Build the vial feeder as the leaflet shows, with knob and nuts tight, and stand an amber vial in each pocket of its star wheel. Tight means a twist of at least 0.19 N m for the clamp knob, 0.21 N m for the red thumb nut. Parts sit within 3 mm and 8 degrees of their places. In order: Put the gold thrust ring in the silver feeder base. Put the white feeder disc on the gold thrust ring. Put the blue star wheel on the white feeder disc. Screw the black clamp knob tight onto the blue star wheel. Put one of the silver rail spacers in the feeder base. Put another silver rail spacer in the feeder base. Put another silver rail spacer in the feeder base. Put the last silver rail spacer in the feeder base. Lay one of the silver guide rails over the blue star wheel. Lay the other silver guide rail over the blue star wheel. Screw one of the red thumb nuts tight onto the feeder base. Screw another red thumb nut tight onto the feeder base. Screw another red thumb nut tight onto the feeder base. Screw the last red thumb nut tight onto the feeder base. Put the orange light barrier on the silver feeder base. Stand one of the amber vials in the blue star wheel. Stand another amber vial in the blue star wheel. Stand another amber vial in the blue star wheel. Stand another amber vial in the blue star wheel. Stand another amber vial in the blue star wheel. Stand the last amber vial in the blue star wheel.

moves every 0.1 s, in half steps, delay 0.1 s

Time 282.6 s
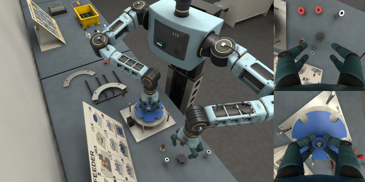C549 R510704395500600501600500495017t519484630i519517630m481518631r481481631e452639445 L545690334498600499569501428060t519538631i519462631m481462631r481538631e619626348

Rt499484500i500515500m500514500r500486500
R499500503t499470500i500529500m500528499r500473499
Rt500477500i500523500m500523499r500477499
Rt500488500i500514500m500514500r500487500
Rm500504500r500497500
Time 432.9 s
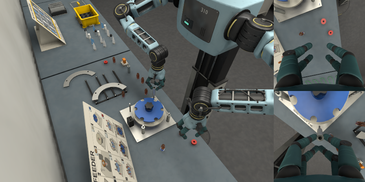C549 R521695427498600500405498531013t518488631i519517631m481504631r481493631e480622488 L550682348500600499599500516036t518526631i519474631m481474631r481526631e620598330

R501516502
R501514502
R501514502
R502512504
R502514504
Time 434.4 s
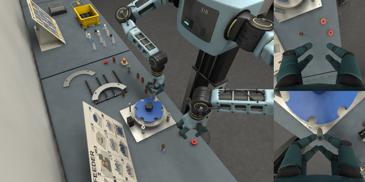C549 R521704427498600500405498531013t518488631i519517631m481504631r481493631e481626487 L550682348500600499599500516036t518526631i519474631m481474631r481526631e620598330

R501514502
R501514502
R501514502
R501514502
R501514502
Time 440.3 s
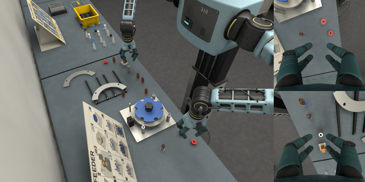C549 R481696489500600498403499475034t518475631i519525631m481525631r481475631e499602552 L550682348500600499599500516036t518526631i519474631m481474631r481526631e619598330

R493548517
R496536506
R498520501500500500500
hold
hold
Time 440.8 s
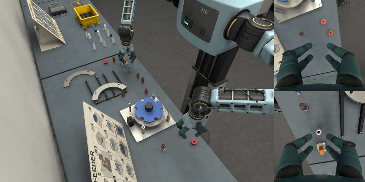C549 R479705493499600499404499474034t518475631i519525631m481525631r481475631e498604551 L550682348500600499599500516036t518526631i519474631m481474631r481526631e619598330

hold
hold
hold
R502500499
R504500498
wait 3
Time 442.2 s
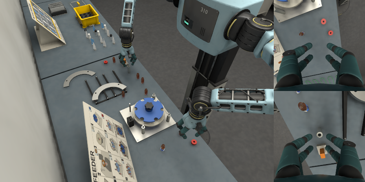C549 R479709492500600499404499474034t518475631i519525631m481525631r481475631e496605549 L550682348500600499599500516036t518526631i519474631m481474631r481526631e619598330

R501522502
R500516500
hold
hold
hold
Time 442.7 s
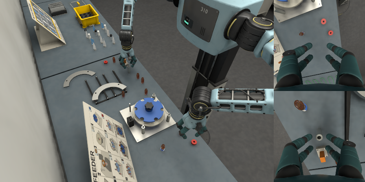C549 R479712492500600499403499474034t518475631i519525631m481525631r481475631e494606547 L550682348500600499599500516036t518526631i519474631m481474631r481526631e619598330

hold
R502500499t500506500i500495500m500494500r500505500
hold
Rt500506500i500495500r500505500
R502498499t500506500i500495500m500494500r500505500
Rt500506500i500495500m500494500r500505500
Rt500506500i500495500m500494500r500505500
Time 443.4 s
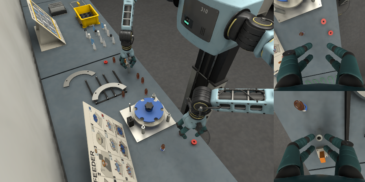C549 R479713492500600498403499474022t518481631i519520631m481519631r481480631e494606547 L550682348500600499599500516036t518526631i519474631m481474631r481526631e619598330

Rt500506500i500495500m500494500r500505500
Rt500501500i500499500m500494500r500505500
Rm500494500r500505500
Rm500494500r500505500
Rm500494500r500505500
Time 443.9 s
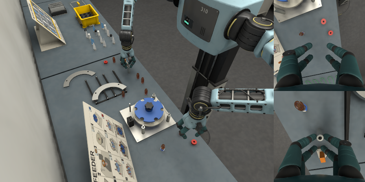C549 R479712492500600498404499474015t518486632i519517632m481510631r481487631e494606547 L550682348500600499599500516036t518526631i519474631m481474631r481526631e619598330

Rr500505500
Rr500505500
Rt500503499i500497499m500497499r500502499
Rt500506497i500492497m500492496r500506496
Rt500508497i500488496m500489494r500509495
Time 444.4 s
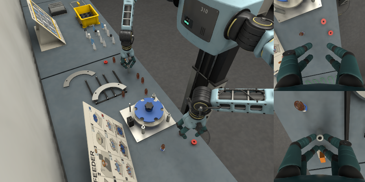C549 R479712492500600498404499474015t518486632i519517631m481506632r481492632e494606547 L550682348500600499599500516036t518526631i519474631m481474631r481526631e619598330

hold
hold
R503490501
R502478499
R502458499
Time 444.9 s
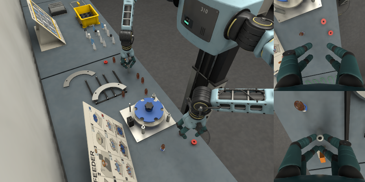C549 R479712492500600498404499474013t518487631i519516631m481504631r481492631e494606547 L550682348500600499599500516036t518526631i519474631m481474631r481526631e619598330

R504442498
R504424494
R505416488500498500500
R503416476500494500500
R504426460500488500500
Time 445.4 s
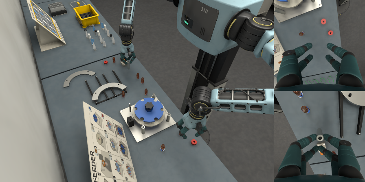C549 R480701491499600498404499474013t518487631i519516631m481504631r481492631e498602551 L550682348500600499599500516036t518526631i519474631m481474631r481526631e619598330

R502440443502482499500
R503454427502478499500
R504468415502476499500
R505480408500474500500e437508429
R504490406500474500500e435506421
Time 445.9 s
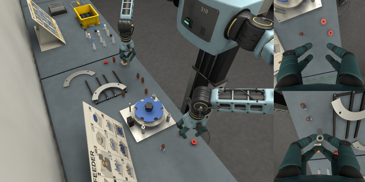C549 R480689480500600499407499463013t518487631i519516631m481504631r481492631e494602547 L550682348500600499599500516036t518526631i519474631m481474631r481526631e619598330

R504496406498474501500
R504498406498474501500
R504500406498474501500
R503500404498474501500
R503498404498474501500
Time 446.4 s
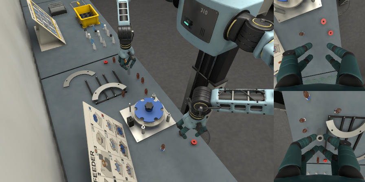C549 R480688461500600499415499447013t518487631i519516631m481504631r481492631e482604531 L550682348500600499599500516036t518526631i519474631m481474631r481526631e620599330

R501498405500474500500
R502498407500474500500
R502498407498474501500
R504498406498474501500
R506498405498474501500
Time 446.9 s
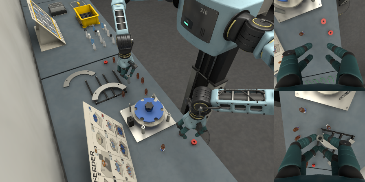C549 R479689442500600500426500433013t518487631i519516631m481504631r481492631e475606512 L550682348500600499599500516036t518526631i519474631m481474631r481526631e620599330

R505498403498474501500
R505498403498474501500
R506496405497474499500
R504496411497476499500
R501498419498480501500
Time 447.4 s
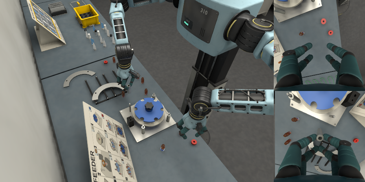C549 R480688423500600500439500421013t518487631i519516631m481504631r481492631e475608494 L550682348500600499599500516036t518526631i519474631m481474631r481526631e620599330

R502502432498484501500
R502504445498486501500
R503504461
R503504474498494501500
R502502486498496501500
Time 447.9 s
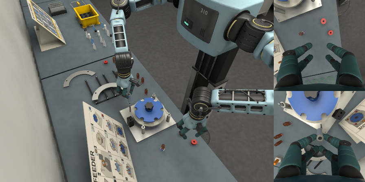C549 R480689409501600500448500414013t518487631i519516631m481504631r481492631e477609481 L550682348500600499599500516036t518526631i519474631m481474631r481526631e620599330

hold
hold
R499498503498500501500
hold
hold
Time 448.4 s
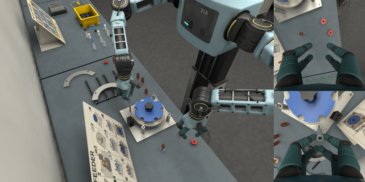C549 R480689407501600499450500413013t518487631i519516631m481504631r481492631e478610479 L550682348500600499599500516036t518526631i519474631m481474631r481526631e620599330

R502500504
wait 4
R500498504
R501498506
hold
hold
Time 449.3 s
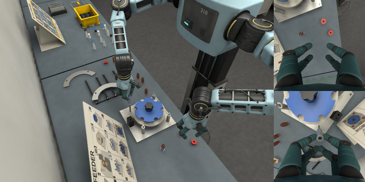C549 R480689407500600499450499414013t518487631i519516631m481504631r481492631e478610480 L550682348500600499599500516036t518526631i519474631m481474631r481526631e620599330

hold
R500500504
R501502506498500501500
R503504510496500502500
R501506511
R501506511496500502500
hold
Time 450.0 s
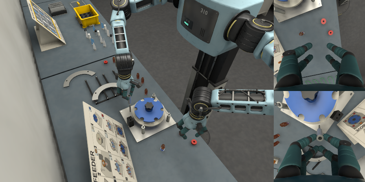C549 R480690408500600497450498414013t518487631i519516631m481504631r481492631e477610481 L550682348500600499599500516036t518526631i519474631m481474631r481526631e620599330

R500502504
hold
hold
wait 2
R503500501
R504500498
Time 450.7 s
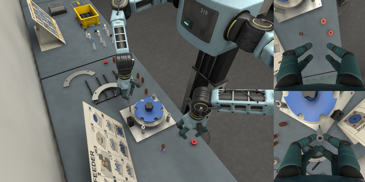C549 R479691408499600497450497414013t518487631i519516631m481504631r481492631e477610482 L550682348500600499599500516036t518526631i519474631m481474631r481526631e620599330

R505502497
R504504498
R503506501
R499508503
R500508504
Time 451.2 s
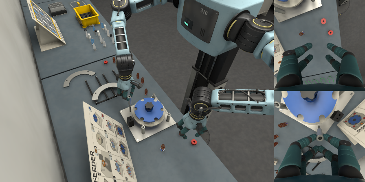C549 R480692408499600497450497414013t518487631i519516631m481504631r481492631e477611481 L550682348500600499599500516036t518526631i519474631m481474631r481526631e620599330

R501508502
R501510502
R501514502
R502516504
R502516504
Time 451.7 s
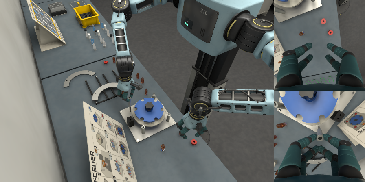C549 R480694407499600497450497414013t518487631i519516631m481504631r481492631e478612480 L550682348500600499599500516036t518526631i519474631m481474631r481526631e620599330

R502514504
R501514502
R501514502
R500514500
R501514502
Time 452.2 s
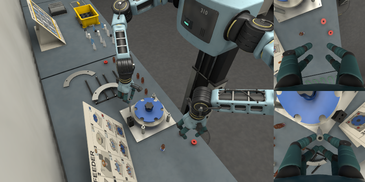C549 R480697407499600497450497414013t518487631i519516631m481504631r481492631e478613480 L550682348500600499599500516036t518526631i519474631m481474631r481526631e620599330

R502512504
R502512504
R501514502
R499514503
R499514503
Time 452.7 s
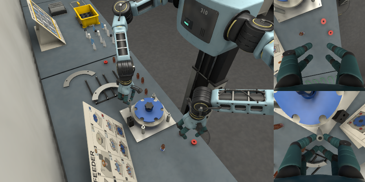C549 R480700407499600497450497414013t518487631i519516631m481504631r481492631e479615479 L550682348500600499599500516036t518526631i519474631m481474631r481526631e620599330

R500514504
R500514504
R500514504
R500516504
R501516502
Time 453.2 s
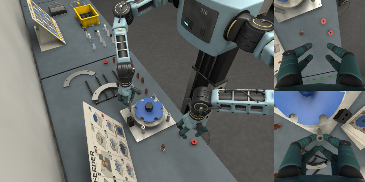C549 R480703407499600497450497414013t518487631i519516631m481504631r481492631e480616479 L550682348500600499599500516036t518526631i519474631m481474631r481526631e620599330

R503514501t500505498i500488495
R503512501
R504514503
R502514504
R502516504
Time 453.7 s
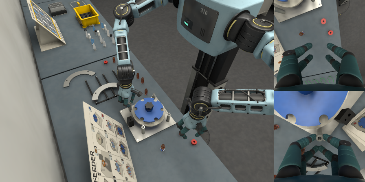C549 R480706407499600497450497414012t518486631i519515630m481504631r481492631e480618478 L550682348500600499599500516036t518526631i519474631m481474631r481526631e620599330

R502514504t500507498i500490496
R502514504
R502510504
R502508504
R502506504
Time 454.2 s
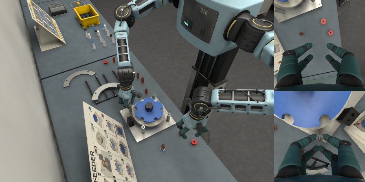C549 R480709408499600497450497414012t518487631i519515631m481504631r481492631e481619477 L550682348500600499599500516036t518526631i519474631m481474631r481526631e620599330

R502506504
R502506504
R501506502
R499506503
R499506503
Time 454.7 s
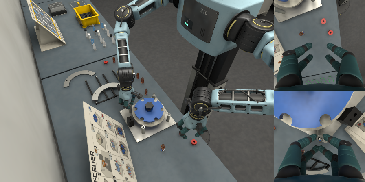C549 R480710408499600497450497414012t518487631i519516631m481504631r481492631e481620477 L550682348500600499599500516036t518526631i519474631m481474631r481526631e620599330

R499506503
R501498502
hold
hold
hold
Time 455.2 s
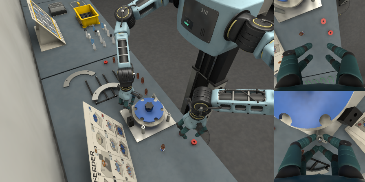C549 R480711408499600496450497414012t518487631i519516630m481504631r481492631e482620477 L550682348500600499599500516036t518526631i519474631m481474631r481526631e620599330

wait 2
R500500504t500505498i500491497m500492496r500508497
Rt500502500i500496499m500497499r500503499
Rt500499500i500501500m500501500r500499500
Rt500497500i500503500m500503500r500497500
Rt500495500i500505500m500505500r500495500
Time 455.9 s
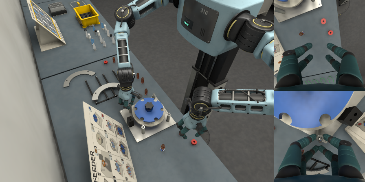C549 R480711408499600497450497414014t518486631i519516631m481505631r481491631e482620477 L550682348500600499599500516036t518526631i519474631m481474631r481526631e620599330

Rt500486500i500515500m500520500r500484500
R501498502t500489500i500512500
Rt500493500i500505500r500488500
Ri500499500
Rm500503500
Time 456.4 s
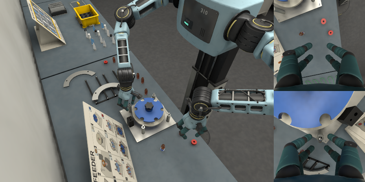C549 R480711408499600497450497414039t518474631i519529631m481523631r481477631e482620477 L550682348500600499599500516036t518526631i519474631m481474631r481526631e620599330

hold
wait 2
R502490504
R502478504500502500500
R502464504500504500500
R500454504502506499500
